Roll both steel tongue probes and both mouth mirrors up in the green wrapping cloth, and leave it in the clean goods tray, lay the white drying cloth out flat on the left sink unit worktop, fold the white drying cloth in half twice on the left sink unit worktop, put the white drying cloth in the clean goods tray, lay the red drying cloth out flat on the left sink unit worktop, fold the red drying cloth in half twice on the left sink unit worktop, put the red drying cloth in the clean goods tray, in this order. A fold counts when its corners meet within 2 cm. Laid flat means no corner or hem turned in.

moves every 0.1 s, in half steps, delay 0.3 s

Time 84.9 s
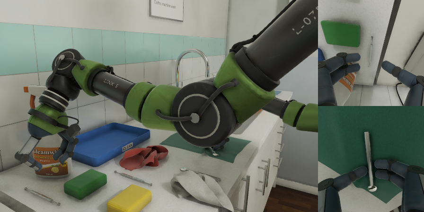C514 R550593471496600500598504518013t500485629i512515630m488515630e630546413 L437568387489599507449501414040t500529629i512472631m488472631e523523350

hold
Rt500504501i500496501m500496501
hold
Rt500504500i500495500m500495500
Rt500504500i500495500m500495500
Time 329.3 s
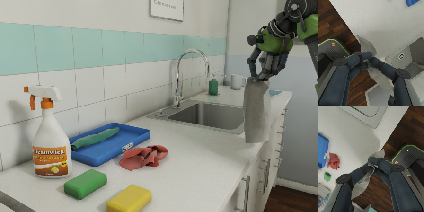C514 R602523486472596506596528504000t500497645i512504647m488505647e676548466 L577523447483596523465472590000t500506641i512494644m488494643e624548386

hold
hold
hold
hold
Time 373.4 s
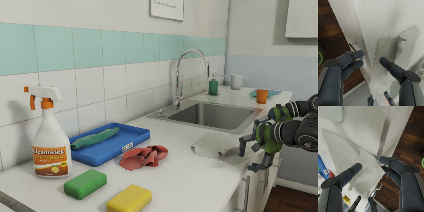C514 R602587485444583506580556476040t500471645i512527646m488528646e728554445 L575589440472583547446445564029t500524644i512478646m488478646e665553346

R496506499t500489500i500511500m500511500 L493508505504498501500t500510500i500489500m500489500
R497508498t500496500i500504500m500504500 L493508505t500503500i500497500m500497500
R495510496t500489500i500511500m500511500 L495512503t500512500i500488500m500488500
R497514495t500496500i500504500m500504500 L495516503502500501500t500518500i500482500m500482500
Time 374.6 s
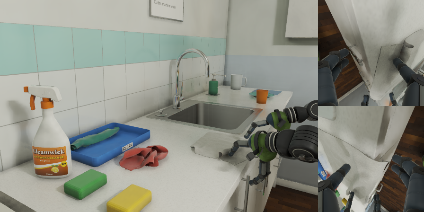C514 R600593484444582507579556476096t500443646i512556647m488556647e727554446 L572596442471582549446444562094t500556646i512445647m488444647e663554348

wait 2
L501502498
L503508500
L503512500
L503512500
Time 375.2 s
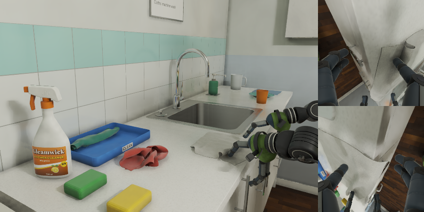C514 R600593484444582507579556476100t500441646i512558647m488558647e727554446 L572596442471582549446443562094t500556646i512445647m488444647e663554348

L503510500
L503512500
L505512497
L511512493
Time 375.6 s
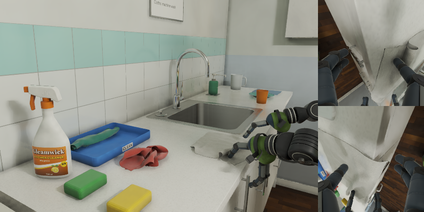C514 R600593484444582507579556476100t500441646i512558647m488558647e727554446 L572598442470582549446443562096t500558645i512445647m488444647e663554348

L516510490t500496501
L520508488t500494501
L525506484t500492502
L529506482t500491502
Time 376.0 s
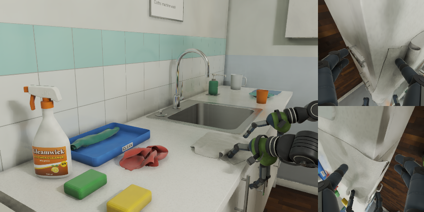C514 R600593484444582507579556476100t500441646i512558647m488558647e727554446 L573599442470581550446442562100t500562645i512445647m488444647e664554347

L530506481t500490502
L530506481t500489502
L530508481t500489501
L528508481t500488501
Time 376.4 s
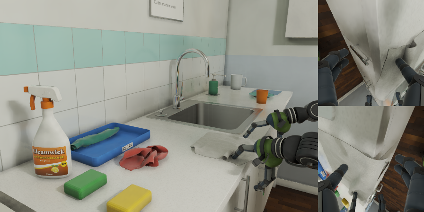C514 R601593484443582507579556476100t500441646i512558647m488558647e727554446 L576599440470581550447442562099t500561645i512445647m488444647e667553345

L526508483t500488501
L522508485t500488501
L519508489
L512510491
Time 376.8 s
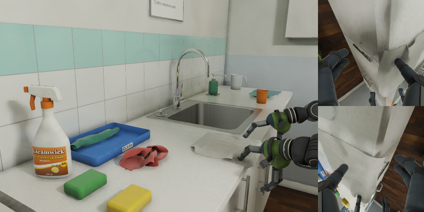C514 R601593484443582507579556476100t500441646i512558647m488558647e727554446 L580598437469581550447442562097t500559645i512445647m488444647e670551341

Lt500489502
hold
Lt500488502
hold
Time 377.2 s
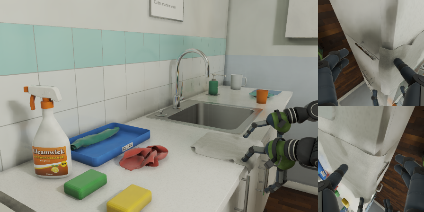C514 R601593484443582507579556476100t500441646i512558647m488558647e727554446 L582598436469581550447442562096t500558645i512445647m488444647e672551340

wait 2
R497500500t500499500 L502502497
R493502502t500498500i500502500m500502500 L504494495t500487502
R488502506500500503500 L502488497
R485502509 L501484498t500490501
R485502509 L500482500
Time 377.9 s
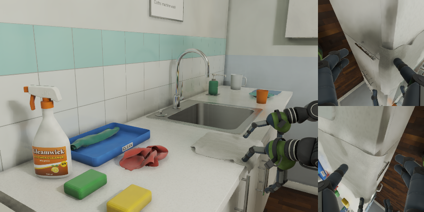C514 R600593484443582507579556476100t500441646i512558647m488558647e726554446 L582598436469581550447442562095t500556646i512445647m488444647e672551340

R485500509 L495482503t500499500i500498500m500498500
R485500509i500499500 L483484515t500504500
R488498509i500501500 L469490526498500499500t500510499m500499500
R488498509t500504500i500498500m500498500 L461494536t500512499i500497500m500498500
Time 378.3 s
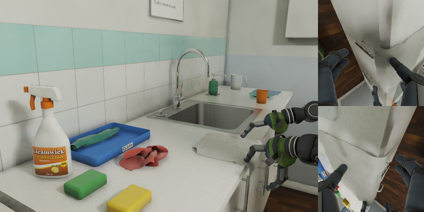C514 R598593485443582507578557476103t500440646i512560647m488560647e724554447 L582595436470582549446443562085t500546647i512445647m488444647e672551340

R488498509t500501500i500499500m500499500 L457496538t500510499m500497500
R487498510t500503500i500498500m500498500 L459498536498502499500t500506499
R488498509t500499500i500499500m500499500 L460498532t500502499i500500499m500500499
R488498509 L462498529
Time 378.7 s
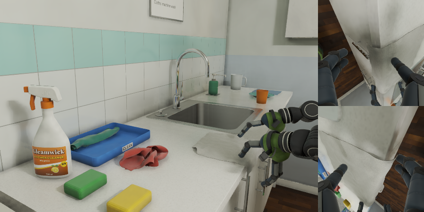C514 R596593487443582507578557476101t500441646i512559647m488559647e722555448 L578594440471582549446444563097t500556646i512442647m488443647e666553345

R489500507 L465496526i500499500m500499500
R491498505 L470498519t500499500i500500501m500501500
R493498505 L476498514i500500501m500501500
R495498503 L485498509i500501500m500501500
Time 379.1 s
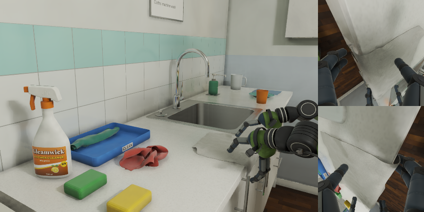C514 R593593489443582507578557476100t500441646i512558647m488558647e719555449 L571594445472583548446445563101t500560645i512442646m488442646e660555351

Ri500499500
hold
Ri500497500
Li500501500
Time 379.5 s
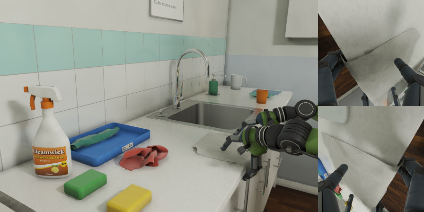C514 R592593489443582507578557476101t500441646i512560646m488558647e718555449 L567594448472583548446445563100t500559645i512441647m488442646e657555353

Ri500496501
R503498500t500502500m500499500 Lt500497500i500502500m500502500
R504496498t500506500i500494501m500496500 L502496497t500499500m500501500
R508494496t500502500i500497501m500499500 L505492497502498501500t500498500m500502500
R509494495501500498500t500508501i500491501m500494501 L507490495t500494501i500505501m500505501
R513492493t500501500i500499500m500499500 L509490495t500499500i500501500m500501500
R513492493t500505500i500495501m500496500 L512492491t500494501i500506501m500505501
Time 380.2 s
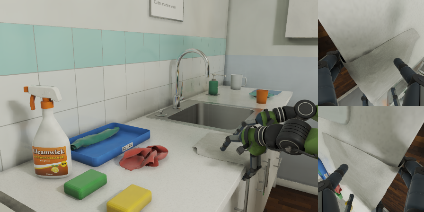C514 R592593489443582507578557476097t500444646i512560646m488557647e718555449 L567594448472583548446444563099t500558645i512441646m488443646e657555353

R513492493t500499499i500497500m500499499 L512492491t500499500i500504500m500503500
R515494491i500495500m500498500 L513494490i500505500
R516494492t500502500i500501500m500496500 L513492490t500497500i500499500m500503500
R517492491t500505500i500498500m500497500 L514492488m500504500
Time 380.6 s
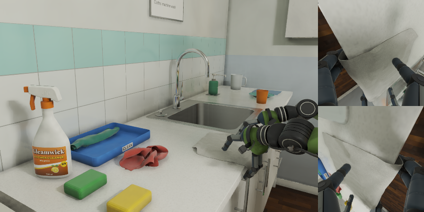C514 R594592489443582508579557476091t500448646i512557647m488554647e720555448 L568592447471582549446444562092t500554646i512443647m488446647e659555352

R517490491t500512500i500493501m500492500 L516490487t500496500
R517490491t500521499i500484501m500486500 L516488487t500496500m500504500
R519486492t500505500i500495500m500494500 L516486487t500489500m500511500
R519486492t500503500i500491499m500495500 L516484487t500489500m500511500
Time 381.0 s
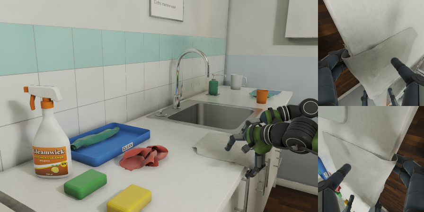C514 R596591487443582508579557476086t500450646i512555647m488551647e723555447 L570591445471582549446444562087t500551646i512443647m488450647e661554350

R521484493t500505500i500490499m500491500 L516484487t500489500m500511500
R521482493t500505500m500488500 L515484484t500489500m500512500
R519484495t500511500i500488500m500488500 L514484486t500488500m500512500
R517486495t500505500i500488500m500495500 L511486489t500498499i500502500m500502499
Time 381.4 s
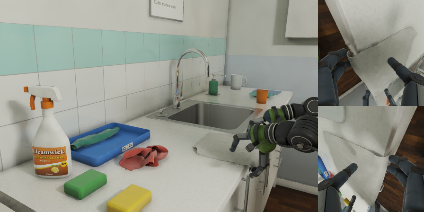C514 R599589486443582508579557476065t500461645i512544647m488542647e725554446 L572589443471582549446444563073t500541646i512443647m488459647e663554348

R511490496t500505500i500495500m500494500 L509492492t500490497i500512500m500507498
Rt500503500i500495500 Lt500496500i500507500m500505500
R504498498t500504499i500498499m500496499 L502498497t500496500i500511499m500504500
Rt500509498i500493499m500494499 Li500511500m500503501
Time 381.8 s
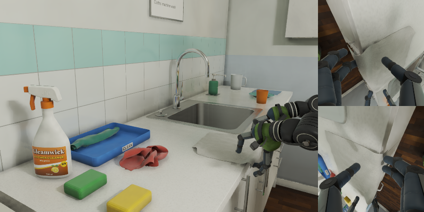C514 R602587485443582508579557476043t500470646i512530647m488530647e728554445 L574587441471582549446444562058t500532646i512444647m488469647e665553346

Rt500502500i500498500m500498500 Li500512500m500501500
Rt500499500m500500501 Li500512500
Rt500496501m500502500 Li500512500
Li500512500
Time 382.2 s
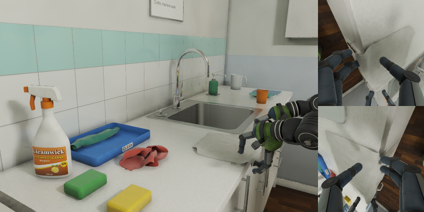C514 R602587485443582508579557476032t500476644i512526646m488525646e728554445 L574587441471582549446444563045t500527645i512457646m488473647e665553346

Lt500492498i500504499m500506498
Lt500500501i500501500m500501500
Lt500501500i500503500m500499500
Lt500504501m500497501
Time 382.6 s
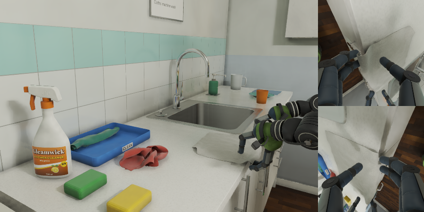C514 R602587485443582508579557476036t500473645i512526647m488526646e728553445 L574587441471582549446444563038t500527645i512470647m488474646e665553346

hold
hold
hold
hold
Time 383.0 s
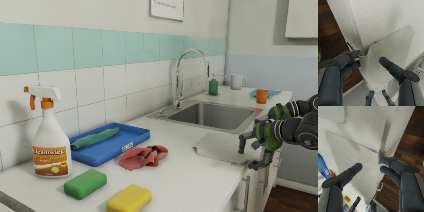C514 R602587485443582508579557476036t500473645i512526647m488526646e728553445 L574587441471582549446444563036t500527645i512473647m488474646e665553346

hold
hold
R504502495502498497500t500496500i500504500m500503500 L506502499496502505500t500504500i500497500m500496500
R505504494506498492500t500495500i500505500m500504500 L511506499492502507500i500496500
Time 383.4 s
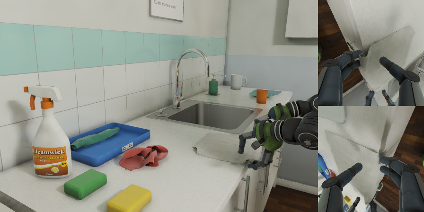C514 R602587485443582508579557476036t500473645i512526647m488526646e728553445 L574587441471582549446444563036t500527645i512474646m488474646e665553346

R506510489509498489500t500492500i500508500m500507500 L516512500488502506500t500508500i500492500m500493500
R506516489510498487500t500496500i500504500m500504500 L516516500485502506500t500504500i500496500m500497500
R506522489507498491500t500495500i500505500m500506500 L510520500488502503500t500506500i500494500m500494500
R503524492503498492500t500496500i500504500 L507522501492502501500
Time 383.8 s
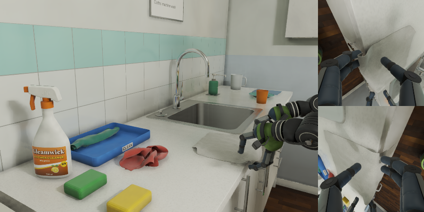C514 R603587484446584509581555478044t500469645i512530647m488530646e728554446 L575588441469583546448445565043t500531645i512470647m488470647e665553345

R501520496m500504500 L504520501i500496500m500496500
R501516498500500497500 L503516500497500498500t500502500
R501510498500500497500 L503510500
Lm500499500
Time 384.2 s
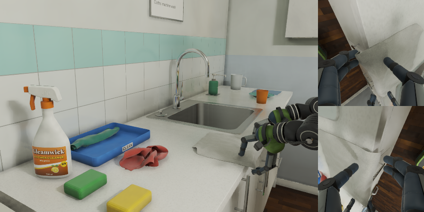C514 R603591483450586511584551481055t500463645i512535647m488535646e728554446 L577591441469585542449448568054t500536645i512465647m488465647e665553345

L503500500500500500500
hold
hold
L501500498
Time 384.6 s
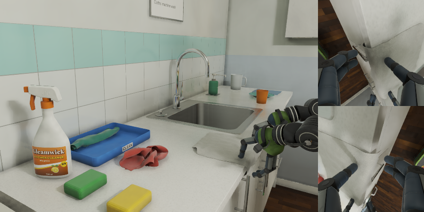C514 R603593483451586511584550481056t500463645i512536647m488536646e727554446 L577593441469586541448449569056t500537645i512464646m488464646e664553345

hold
hold
hold
hold
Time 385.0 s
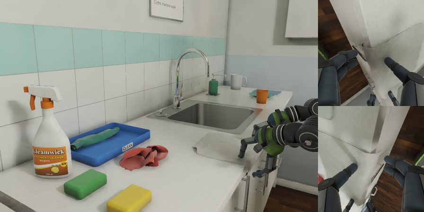C514 R603593483451586511584550481056t500463645i512536647m488536646e727554446 L577593441469586541449449569056t500537645i512464646m488464646e664553345

hold
hold
hold
hold
